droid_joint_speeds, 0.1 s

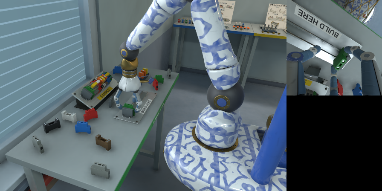R joints 15 19 -2 123 -3 38 -100, 410 -122 42, -1 -4 -100, 10 99 -4, 69, tips 0 -48 147, 35 18 147, -35 18 147. Torso joints 509. Base. Camera 185 648 551, 19 -85 -49, -97 -23 4

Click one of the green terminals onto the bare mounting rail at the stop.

[0.01, -0.07, 0.00, 0.00, 0.00, 0.07, -0.01, 0.62, 0.000, 0.000, 0.000, 0.000, 0.000, 0.000, 0.000, 0.000, 0.000, 0.000, 0.000, 0.000, 0.00]
